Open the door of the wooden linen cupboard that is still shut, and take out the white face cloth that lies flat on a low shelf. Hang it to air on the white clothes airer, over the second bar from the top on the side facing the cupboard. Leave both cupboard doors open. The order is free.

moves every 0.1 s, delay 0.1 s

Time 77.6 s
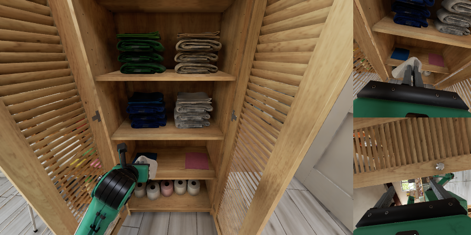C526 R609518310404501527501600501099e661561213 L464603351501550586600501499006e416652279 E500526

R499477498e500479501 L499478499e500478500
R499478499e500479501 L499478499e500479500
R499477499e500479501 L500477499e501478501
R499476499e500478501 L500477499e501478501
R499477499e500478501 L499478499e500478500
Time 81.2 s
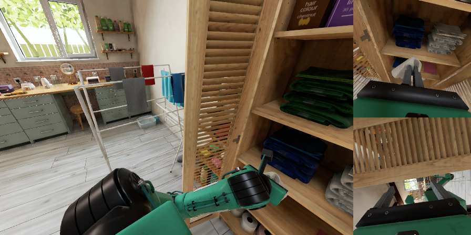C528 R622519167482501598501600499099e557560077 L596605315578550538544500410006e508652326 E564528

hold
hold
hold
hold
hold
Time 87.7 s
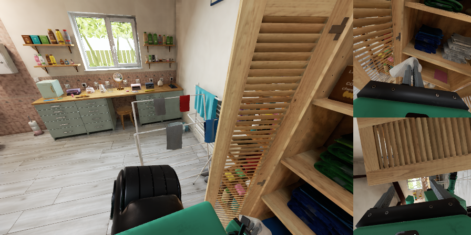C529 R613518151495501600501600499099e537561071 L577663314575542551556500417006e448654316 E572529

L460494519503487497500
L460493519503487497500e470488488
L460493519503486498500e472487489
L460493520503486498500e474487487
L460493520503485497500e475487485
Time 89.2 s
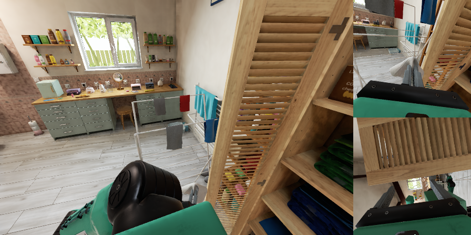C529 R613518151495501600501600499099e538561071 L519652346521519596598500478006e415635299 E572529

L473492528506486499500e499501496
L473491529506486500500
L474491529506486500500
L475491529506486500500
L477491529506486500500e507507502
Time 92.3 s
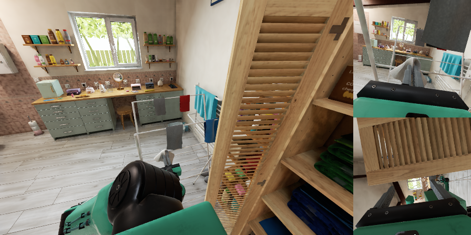C529 R614518151495501600501600499099e538561071 L484641392469488594595500531006e415634307 E572529

L491499519501500501500
L492499519501500501500
L492498519
L492499519501500500500
L492499520e499496510
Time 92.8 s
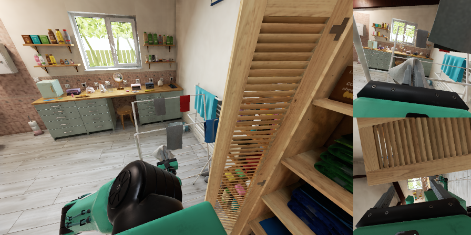C529 R614518151495501600501600499099e538561071 L480641401469485594595500532006e414632310 E572529

L492499520501500500500e499495511
L492499520e499496510
Re498497500 L491499519e499496508
L492499519501500500500e500496508
L493499516e500496507
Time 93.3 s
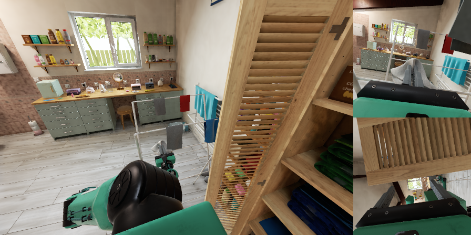C529 R614518151495501600501600499099e538560071 L476640411469484594595500531006e414630315 E572529

L494499513
L496499510
L497499508
hold
hold
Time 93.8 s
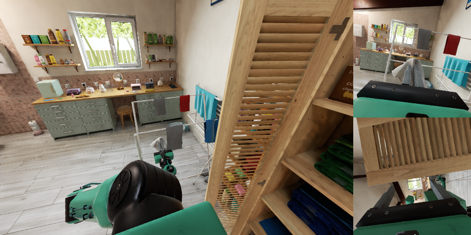C529 R614518151495501600501600499099e537560070 L474639417469483594595500531006e414629318 E572529

hold
hold
L500498499
L500497498501500501500
L500495496502500501500
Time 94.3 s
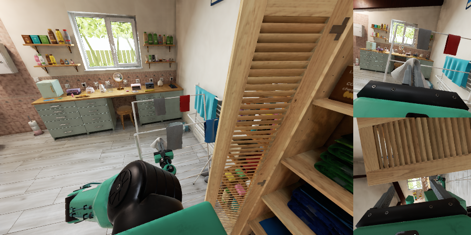C529 R614518151495501600501600499099e537560070 L474639417469483594595500531006e414629318 E572529

L501494495503500501500
L502492493503500501500
L502492492503500501500
L502492491503500501500e497498499
L502493490
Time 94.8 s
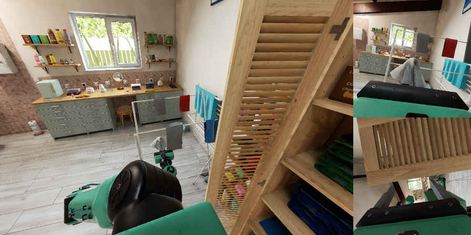C529 R614518151495501600501600499099e537560070 L475635414470478593595500531006e413629316 E572529

L502496489502500500500
L503498489
L503499489
L503500489
L503500489
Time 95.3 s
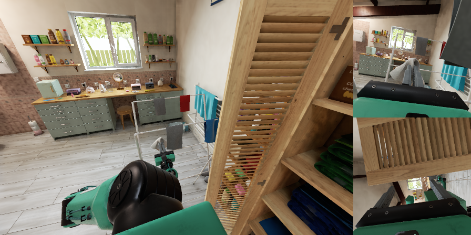C529 R614518151495501600501600499099e537560071 L477634408470476592595500531006e413630314 E572529

L504500489e499500497
L503500489499500500500
L502500489
L502500490
L502500492
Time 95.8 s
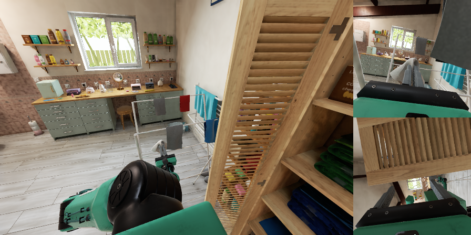C529 R614518151495501600501600499099e537560070 L478634402470476592595500531006e413630312 E572529

L501501495499500499500
L501501497
L500500498
hold
hold
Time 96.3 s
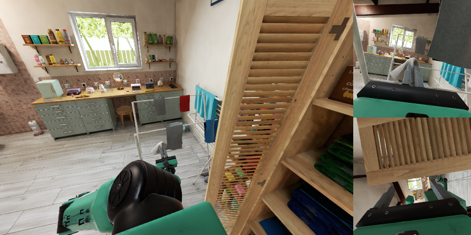C529 R614518151495501600501600499099e537560071 L479634399470477593595500531006e413631310 E572529

hold
L500500500
L501500498
L502500496
L502501495
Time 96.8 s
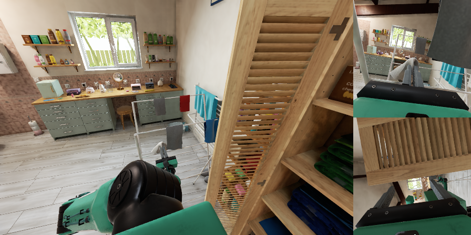C529 R614518151495501600501600499099e537560071 L480634398470477593595500531006e413631310 E572529

L502502494e500500500
L502504493
L502507495499501500500
L501510497498500500500
L500511499498500500500
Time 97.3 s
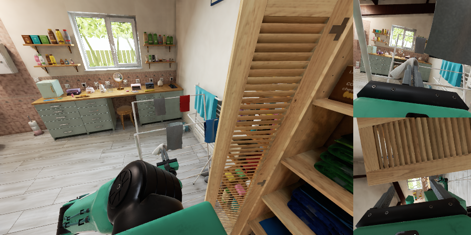C529 R614518151495501600501600499099e537560071 L481636395470478593595500530006e414632308 E572529

L500511499498500499500
L499510500
L499511500498500499500
L499511501
L499511501498500499500e501502501
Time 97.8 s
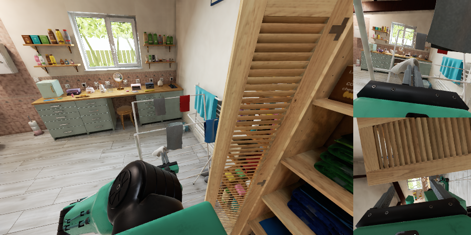C529 R614518151495501600501600499099e537560071 L481642394470482594595500531006e415634307 E572529

L499511500e501501501
L500511500498500500500
L500510501498500500500
L499510501498500499500
L499509501
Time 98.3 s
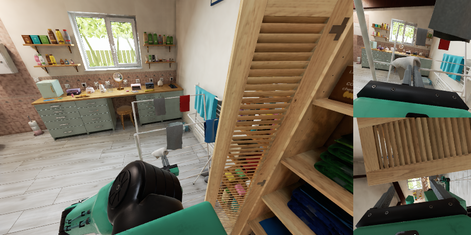C529 R614518151495501600501600499099e537560071 L482648394470485594595501531006e416635307 E572529

L499508501
L499506500499500500500
L499504500
L499502500
hold
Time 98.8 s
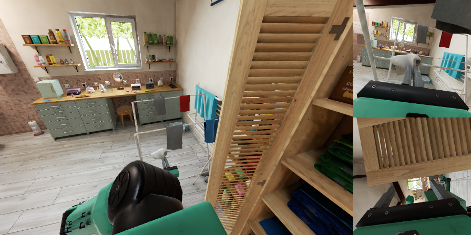C529 R614518151495501600501600499099e537560071 L481651394470486594595500531006e416635306 E572529

hold
L499501501
L499503500
L500504499
L501505499
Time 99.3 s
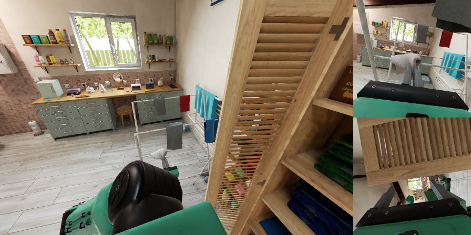C529 R614518151495501600501600499099e537560071 L481652394470486594595500531006e416636306 E572529

L501506499501499500500
L500508499
L500509499
L500508500e502502502
L500508500501500500500e502502503
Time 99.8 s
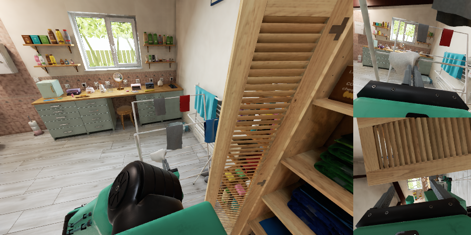C529 R614518151495501600501600499099e537560071 L482655393469485594595500531006e418638305 E572529

L499509501
L499509501
L499508502
L499507502501500500500
L500506502
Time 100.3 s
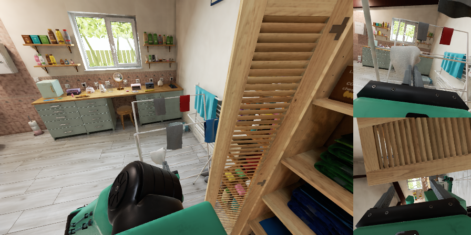C529 R614518151495501600501600499099e537560071 L482659394469484594595500531006e420639305 E572529

L499505502
L499504502
hold
hold
hold
